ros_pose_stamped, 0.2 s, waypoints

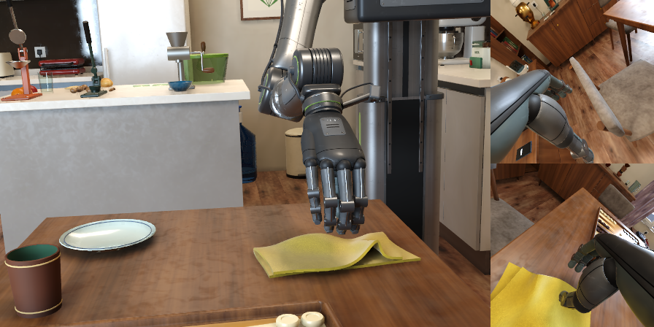R 718 -340 88, -5 -1 -100, 100 5 -5, 51, tips 18 21 148, 25 89 149, 5 90 149, -15 91 145, -33 93 130. L 728 266 198, 0 0 -100, -100 0 0, 114, tips 18 13 147, 25 -124 148, 5 -124 149, -15 -125 145, -33 -123 122. Camera 1608 -524 368, -98 4 -21, 5 100 -4
right_pose: {position: {x: 0.7184, y: -0.3399, z: 0.0880}, orientation: {x: -0.688, y: -0.725, z: 0.019, w: 0.014}}
right_gripper: {position: 0.0506}
right_thumb: {thumb_x: 0.0181, thumb_y: 0.0213, thumb_z: 0.1478}
right_index: {index_x: 0.0250, index_y: 0.0892, index_z: 0.1490}
right_middle: {middle_x: 0.0047, middle_y: 0.0902, middle_z: 0.1494}
right_ring: {ring_x: -0.0147, ring_y: 0.0906, ring_z: 0.1449}
right_little: {little_x: -0.0332, little_y: 0.0927, little_z: 0.1298}
left_pose: {position: {x: 0.7278, y: 0.2661, z: 0.1976}, orientation: {x: 0.707, y: -0.707, z: -0.001, w: 0.001}}
left_gripper: {position: 0.1142}
left_thumb: {thumb_x: 0.0179, thumb_y: 0.0126, thumb_z: 0.1470}
left_index: {index_x: 0.0251, index_y: -0.1241, index_z: 0.1484}
left_middle: {middle_x: 0.0047, middle_y: -0.1245, middle_z: 0.1491}
left_ring: {ring_x: -0.0149, ring_y: -0.1253, ring_z: 0.1447}
left_little: {little_x: -0.0334, little_y: -0.1230, little_z: 0.1224}

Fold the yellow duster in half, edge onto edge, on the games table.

right_pose: {position: {x: 0.7160, y: -0.3404, z: 0.0907}, orientation: {x: -0.688, y: -0.725, z: 0.007, w: 0.005}}
right_gripper: {position: 0.0508}
right_thumb: {thumb_x: 0.0180, thumb_y: 0.0214, thumb_z: 0.1478}
right_index: {index_x: 0.0249, index_y: 0.0892, index_z: 0.1497}
right_middle: {middle_x: 0.0046, middle_y: 0.0902, middle_z: 0.1493}
right_ring: {ring_x: -0.0151, ring_y: 0.0904, ring_z: 0.1442}
right_little: {little_x: -0.0331, little_y: 0.0927, little_z: 0.1297}
left_pose: {position: {x: 0.7282, y: 0.2662, z: 0.1974}, orientation: {x: 0.707, y: -0.707, z: -0.001, w: 0.000}}
